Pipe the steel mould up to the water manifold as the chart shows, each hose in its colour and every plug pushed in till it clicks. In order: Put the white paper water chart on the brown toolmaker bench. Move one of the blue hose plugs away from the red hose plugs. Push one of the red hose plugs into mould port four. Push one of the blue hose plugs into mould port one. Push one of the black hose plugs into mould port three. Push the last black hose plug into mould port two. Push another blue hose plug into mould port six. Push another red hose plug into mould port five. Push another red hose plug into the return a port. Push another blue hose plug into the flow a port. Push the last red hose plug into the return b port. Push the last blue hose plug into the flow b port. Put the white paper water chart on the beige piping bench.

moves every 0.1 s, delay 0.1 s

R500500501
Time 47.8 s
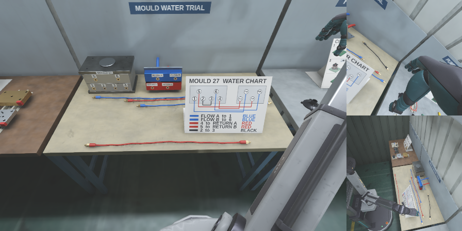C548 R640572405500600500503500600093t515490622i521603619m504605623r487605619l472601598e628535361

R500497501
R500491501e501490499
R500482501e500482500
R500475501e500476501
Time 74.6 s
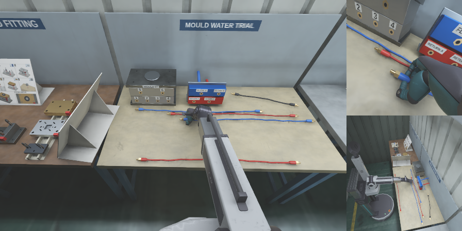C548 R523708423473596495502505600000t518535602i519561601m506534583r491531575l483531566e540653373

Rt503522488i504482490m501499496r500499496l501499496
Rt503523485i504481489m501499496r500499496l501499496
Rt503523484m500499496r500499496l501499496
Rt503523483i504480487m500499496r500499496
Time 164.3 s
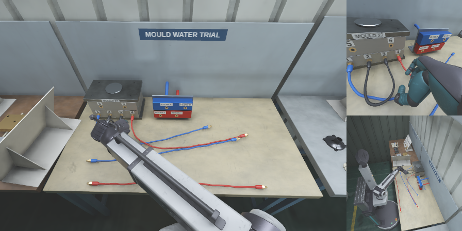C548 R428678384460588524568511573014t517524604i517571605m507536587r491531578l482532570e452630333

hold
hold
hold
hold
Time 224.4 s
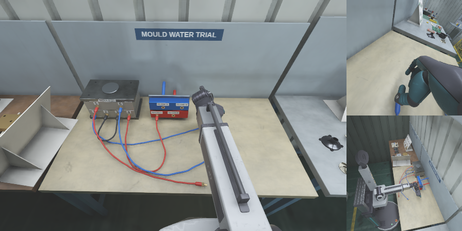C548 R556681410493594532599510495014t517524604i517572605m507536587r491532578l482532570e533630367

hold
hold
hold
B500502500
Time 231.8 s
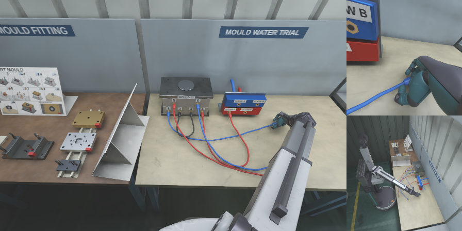C548 R652703413466593515552505585014t517524604i517572605m507536587r491532578l482532570e640651362

R499504496
R499502491
R499502482m499501500
R499502473
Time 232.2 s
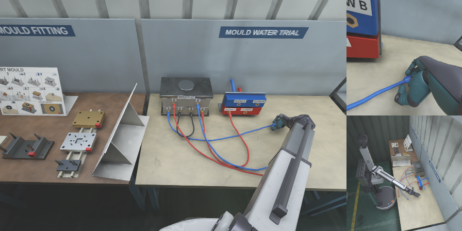C548 R652704411466593516552504585014t517524604i517572605m506536587r491532578l482532570e640652359

R498502466
R499502464m500500501
R499502468
R499502473
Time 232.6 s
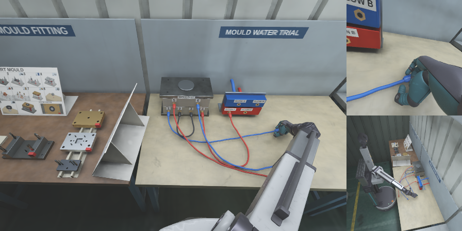C548 R652704397467593516552504585015t517524604i517572605m506537587r491532578l482532570e639651346

R499502484i499499500m501500500
hold
Ri500498500
hold
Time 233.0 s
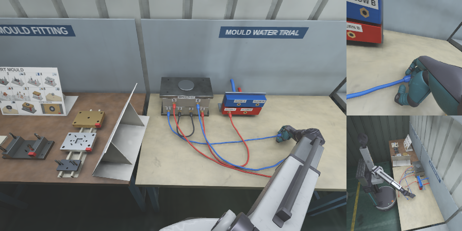C548 R652704392466593516552504585014t517524604i517572605m506536586r491532578l482532570e638651342

R500501500499501501500m500500501
R502496499500503501500
R504491499500506501500
R505488499500513501500i499500500
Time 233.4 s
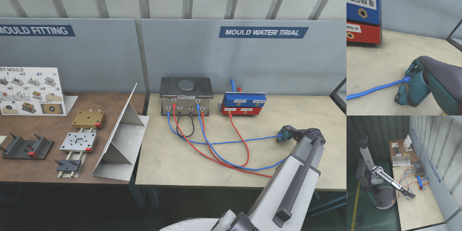C548 R652702391466593517556505583014t517524604i517570605m507536587r491532578l482532570e638650341

R504490500499518501500i500501500
R502493501499521501500
R501496502500522501500
R500498502500521500500
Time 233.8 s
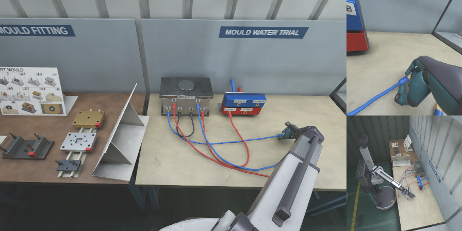C548 R654699391471592526577507564014t517524604i517571605m507536587r491532578l482532570e631647341

R500499502500521500500m500500499
R499500503500521501500
R499500503500520501500
R499501503500520500500
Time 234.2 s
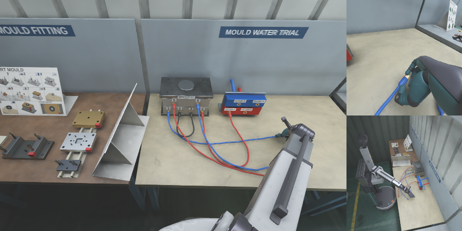C548 R654698392479592533592507538014t517524604i517571605m507536586r491532578l482532570e623646344

R499501503500520500500
R498501503500520501500
R498501503500520501500
R499501503500519501500
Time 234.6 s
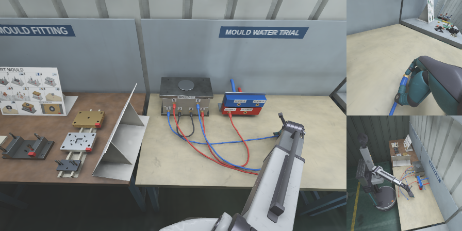C548 R654699393488591539599508511014t517524604i517571605m507536586r491532578l482532570e617646348

R499501503500519501500
R499500503500519500500
R499500503500519500500
R499500503501518500500
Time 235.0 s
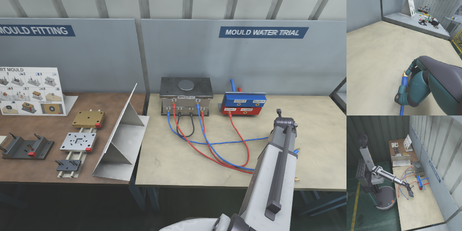C548 R654699394499591541598509484014t517524604i517571605m507536586r491532578l482532570e612646355

R499500503501518500500
R498500503500518501500
R498500504500518501500
R499499503500518500500
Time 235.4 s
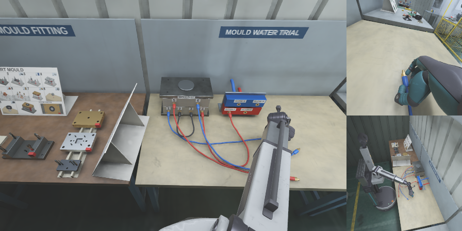C548 R654698395509591541590510459014t517524604i517571605m507536586r491532578l482532570e609646362

R499498503500517500500
R500498503501517500500
R499498504501517500500
R499497504501516500500
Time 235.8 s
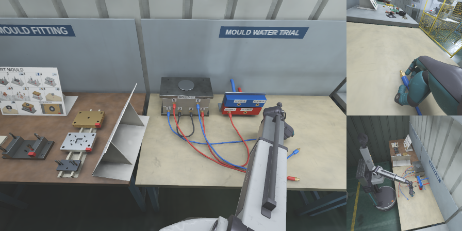C548 R654697396520590539577510437014t517524604i517571605m507536586r491532578l482532570e608646370

R500496503500516500500
R500496503500516500500
R500497503501516500500
R499497503501516500500
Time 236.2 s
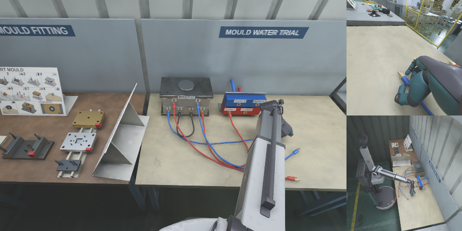C548 R654696397528589535561511421014t517524604i517571605m507536586r491532578l482532570e608645378

R500496503501516500500
R500496503500516500500
R500496503501517500500
R500496503501517500500
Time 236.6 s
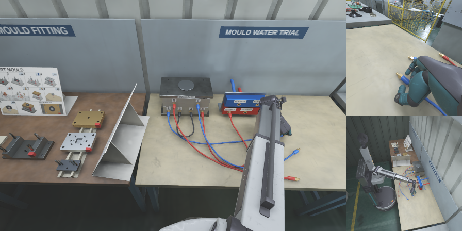C548 R654694397536589528540512409014t517524604i517571605m507536586r491532578l482532570e610643385

R501497503501517500500
R501501503500515499500
R501504503500512499500
R500508502500508500500
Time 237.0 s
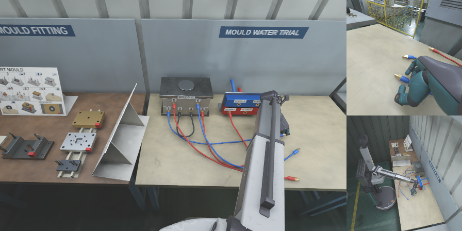C548 R655694398543588521520513403014t517524604i517571605m507536586r491532578l482532570e613644392

R500509501500505500500
R500507501
hold
hold
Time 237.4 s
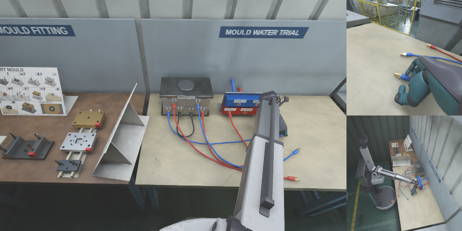C548 R655696398544588519516513402014t517524604i517571605m507536586r491532578l482532570e613646394

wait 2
R501500494501500500500
R501501489501499499500
R501507488501499499500
R501514491
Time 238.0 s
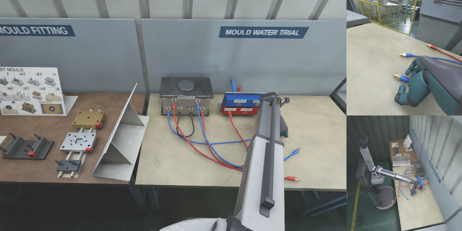C548 R655697395544587520517514402014t517524604i517571605m507536586r491532578l482532570e613647390

R501517495
R500516499
R500511500
R500507500
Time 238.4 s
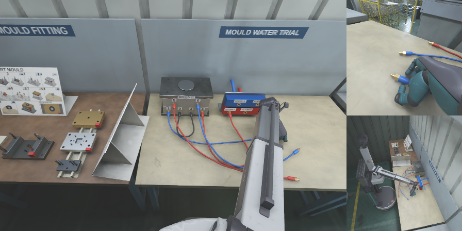C548 R655703394544587521517514402014t517524604i517571605m507536586r491532578l482532570e613652388

R500504500
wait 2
Rt500501500i499499501
Rt500502500i500499500
Rt501507498i501494498m500499498r500499497l500500499
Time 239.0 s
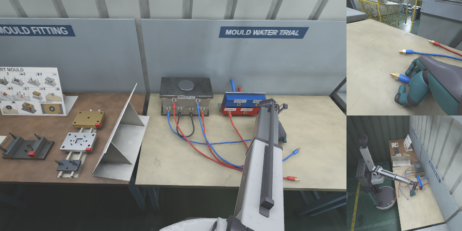C548 R656704393544587520517514402013t517525604i517570605m507536586r491532578l482532570e613653388

Rt501512496i502489495m500498496r500499496l501499497
Rt501514495i502486494m500498496r500499496l502499496
Rt502518492i503483490m500498496r500499496l502500496
Rt503521489i504481488m500498496r500499496l502500496
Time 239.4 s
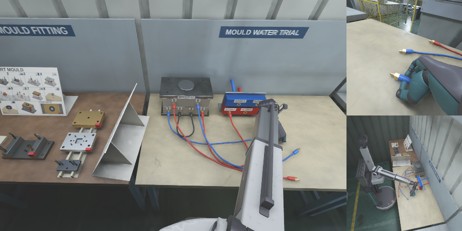C548 R655705393544587520517514402000t518533603i519561601m507534582r492531574l483531565e613653388

Ri503483489m500499496r500499496l501499496
Rt503525483i502481489m500499496r500499496l500499496
Rt503525482i503480488m500499496r500499496l500500497
Rt504525481i504480487m500499496r500499496l500500498
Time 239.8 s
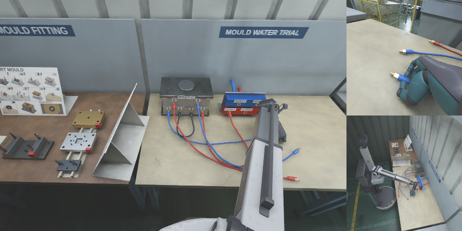C548 R655704393544587521517514402000t518535605i520560602m507532577r492529570l483530560e613653388

R500500501t504525479i504479485m500499496r500499496l501500498
hold
Rt503525479m500500497r500500496l500501498
hold
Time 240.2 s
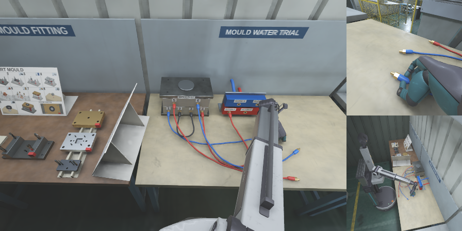C548 R655704393544587521517514402000t518535605i519560603m507532572r492528566l483531557e613653388

Rt502522482i504482488
Rt501510494i502492496m500500501r500499500l500500501
Rt500499500i500501500r500500502
hold
Rt500499500i499501500
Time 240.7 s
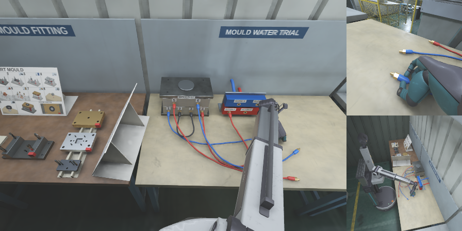C548 R655704393544587520517514402000t518534605i519562603m507532572r492528567l483531557e613653388

Rt500499500l501499500
Rt500497499i500502500
Rt500496500i499503501
hold
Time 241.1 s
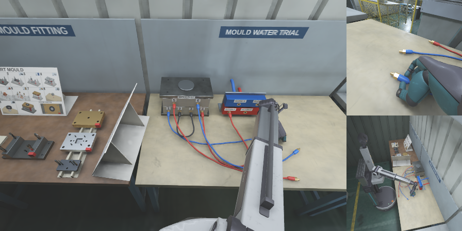C548 R655704393544587520517514402001t519532605i519564603m507532573r492529567l484530557e613653389

Rt500498500m500500503r500500502l500500502
Rm500502505r500500503
R500502500496500499500t499500499m500502506r500502505l499501507
R500504500492500499500i500500501m500501504r499502507l499501507
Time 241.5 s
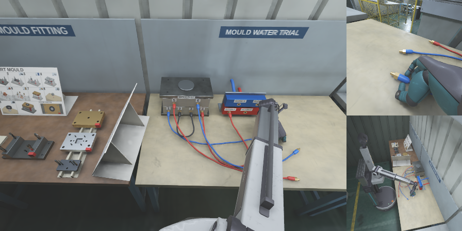C548 R655704393544587520517514402005t519529605i518566604m507533576r492529570l483530559e613653389

R500503501492500499500m500501503r499502506l499501507
Rm500501503l500502507
Rm500501503
Rm500501503r500500501l500501502
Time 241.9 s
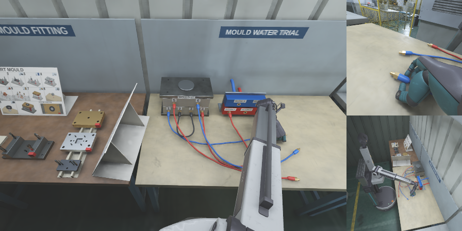C548 R655705393546588513517505402005t518530604i518565604m507534581r491531577l482532568e613655392

Rt500503500i500498501m499502506l500501502
Rt500505500i500496500
Ri500496500
Rt500502499i500498499
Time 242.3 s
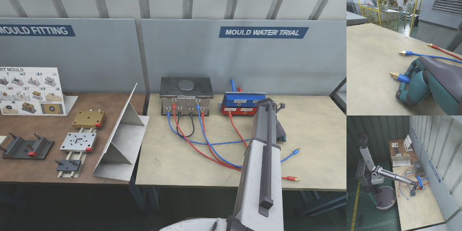C548 R655705393546588513517505402002t518532604i518563605m506536586r491531578l482532570e613655392

Rt501511494i502488494m500500497r500499497l500499499
Rt503521487i505480486m501498496r500499496l501499496
Rt503521487i505480486m501498496
Rt502517491i504484490m500498496r500499496l502500496
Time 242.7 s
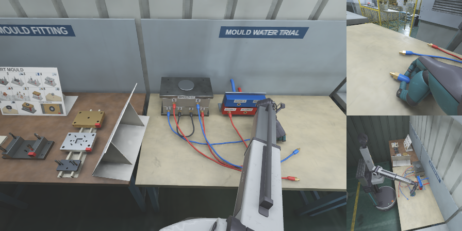C548 R655705393545588513517505402000t518534603i519561604m507535583r491530576l482531567e613655392

Rt501512494i503488493m500498496r500499496l502500496
Rt501511494m500499496r500499496l501500496
Ri502488493m500499496r500499496l501499496
Rt501513493i498488493m500499496r500499496l500499496
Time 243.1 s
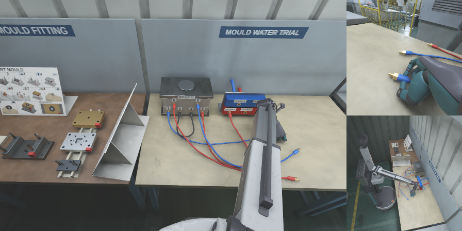C548 R655705393545588513517505402000t517534604i523561604m507533579r491529572l484531562e613655392

Rm500499496r500499496
R501500500m500499496r500499496l500500498
Rm500500497r500500496l500501498
hold
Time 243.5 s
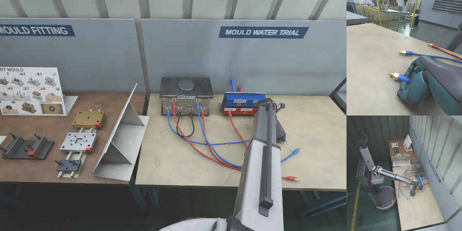C548 R656705393545588513517505402000t517534604i519561604m507531574r492528567l483531558e613655392

Rm500501498r500500497
hold
Rm500501498r500501497
R499496501500499500500
R498489501501498501500
R495485501503495501500
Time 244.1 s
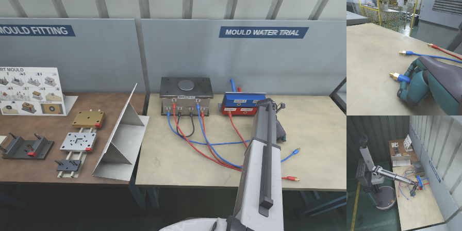C548 R655704393545588513518506402000t517534604i519561604m507533570r492529564l483531556e612653391

R490486501505491502500
R486489502507487503500
R484492503508485504500
R483495503508485505500
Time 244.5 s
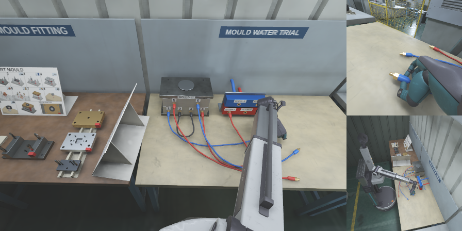C548 R651699394539588526531514406000t517534604i519561604m507533570r492529564l483531556e607647383

R482497503508484505500t503514492i503487492
R482498503508484505500t503517490i504484490
R482498503508484506500t503519488i504482488
R482498504508485507500t503522486i505480486
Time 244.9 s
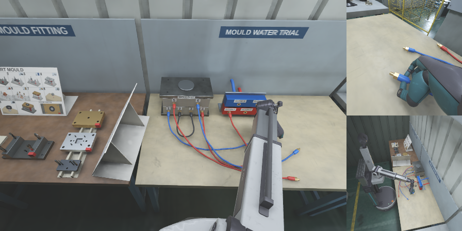C548 R643698396525586544550527418000t517534604i519560604m507533570r492529564l483531556e601643373

R481498504508485507500t503524484i505479484
R480497505508484507500t504526482i506477482
R480496505507484507500
R479494505507484508500
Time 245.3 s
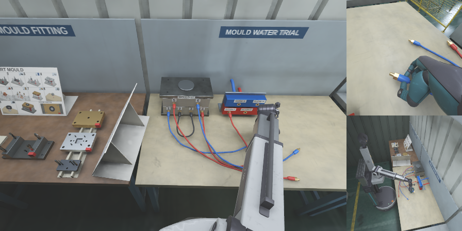C548 R634697398505582556563541434000t516534604i519560603m507533570r492529564l483531556e599640364

R479493505507485508500t505526481
R478492505507485509500
R477491506506485509500
R477489507505484509500
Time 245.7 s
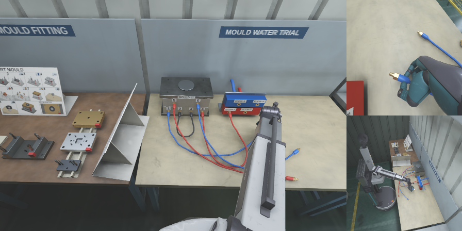C548 R624693401483576563570554454000t516534605i519560603m507533570r492529564l483531556e598637358

R476489508505484510500
R475488508505485511500
R474486509505485511500
R474485510504485510500
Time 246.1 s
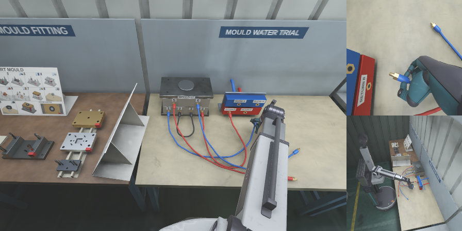C548 R613688404459567562570567473000t516534605i519560603m507533570r492529564l483531556e599633356

R474485511504485510500
R475485511503486510500
R477486512503488510500
R482489512502490508500
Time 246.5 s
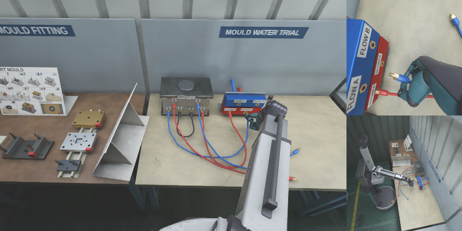C548 R601681408439557555564577491000t516534605i519560603m507533570r492529564l483531556e600630359

R486492511501492506500
R491495510500495504500
R494498510500497503500
hold
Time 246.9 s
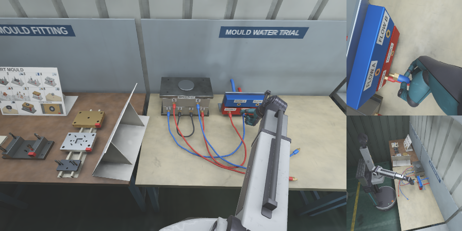C548 R596678412430551549558581498000t516534605i519560603m507533570r492529564l483531556e601629363

R499500503
hold
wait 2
R500499502498500500500
R500499504496500500500
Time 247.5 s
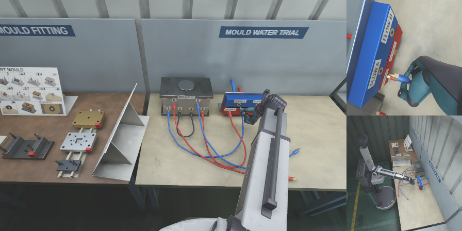C548 R595678413429551549557582498000t516534605i519560603m507533570r492529564l483531556e601629364

R500499509495499500500
R500499512496499500500
R500499512
R500500509499500500500
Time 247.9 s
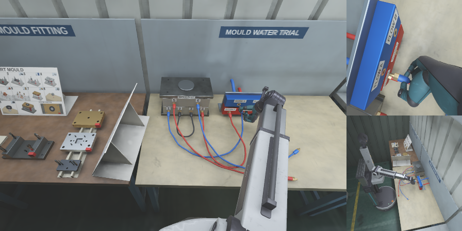C548 R595678417429553545557582494000t516534605i519560603m507533570r492529564l483531556e601627370

hold
hold
Rt506526479i505478483
hold
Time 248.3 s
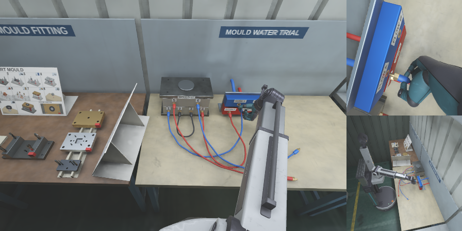C548 R595678418429554545557582494000t516534605i519560603m507533570r492529564l483531556e602627372

hold
hold
R499500503499500500500
R499500505
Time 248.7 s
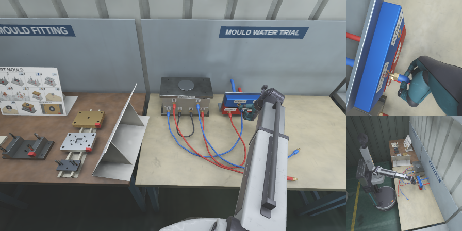C548 R595678418429554545557582494000t516535605i519560604m507533570r492529564l483531556e601627372

R499500505
R500500504
R500500504
R501500505
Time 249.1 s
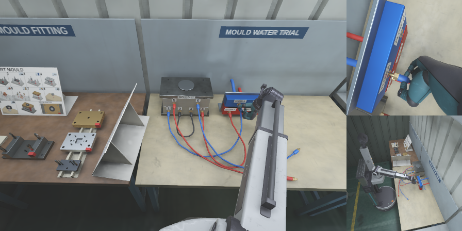C548 R595678420429554545557582494000t516535605i519560604m507533570r492529564l483531556e601627374

hold
hold
hold
R500500504
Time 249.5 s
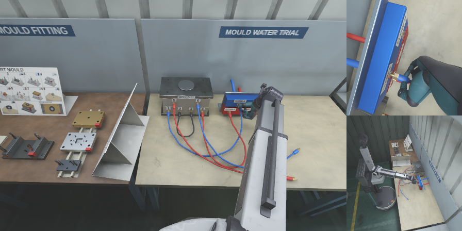C548 R595678421429554545557582493000t516535605i519560604m507533570r492529564l483531556e602627374

R500500506499499500500
R500500508
R500500509
R500500508
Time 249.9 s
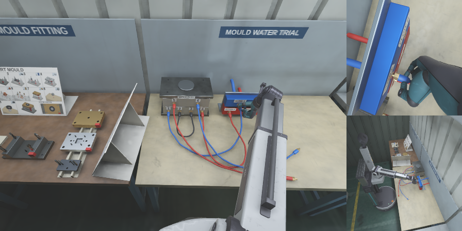C548 R595678422428554544557582493000t515535604i519560604m507533570r492529564l483531556e602627377

R500500509
R500500510
R500500511500500500500t506524481i505477481
R499500513
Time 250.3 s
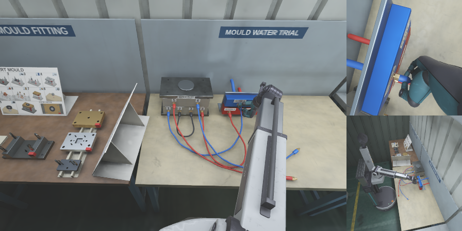C548 R596678424428554544557582493000t514536604i519561604m507533570r492529564l483531556e602627379

R499500513
hold
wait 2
R499500506
R499500502
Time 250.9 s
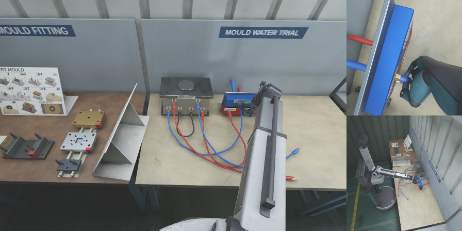C548 R596678425429554545557582492000t512536603i519561604m507533570r492529564l483531556e602627380

R499500499
R499500498
R499500498
hold
